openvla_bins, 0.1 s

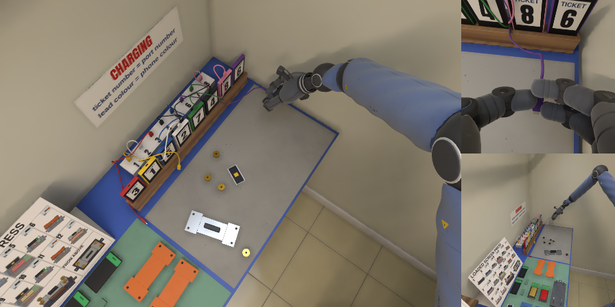R 136 -203 1046, -46 1 89, 55 -78 29, 0, tips 0 -13 158, 15 1 158, -15 14 161. Base. Camera 1880, 1 -35 -94

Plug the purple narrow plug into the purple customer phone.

122 112 121 139 111 135 0 128 128 128 128 128 128 128 127 129 128 128 128
